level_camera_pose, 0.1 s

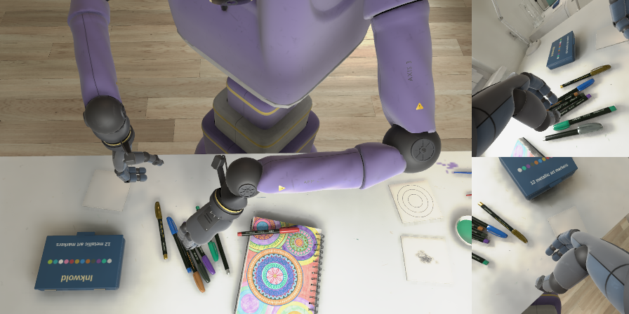R -200 761 404, 63 76 16, -74 65 -18, 43, tips 17 11 106, 26 70 107, 7 70 107. L -70 761 249, 1 100 0, 81 -1 59, 13, tips 17 -28 104, 26 -56 106, 7 -56 106. Camera 1588, 0 87 50, 100 0 0
R450690351563576516426565482043t500500500i500500500m500500500 L482690312501600500581499559013t500500500i500500500m500500500

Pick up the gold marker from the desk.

L473692312499600500589500545009t500497500i500504499m500502500
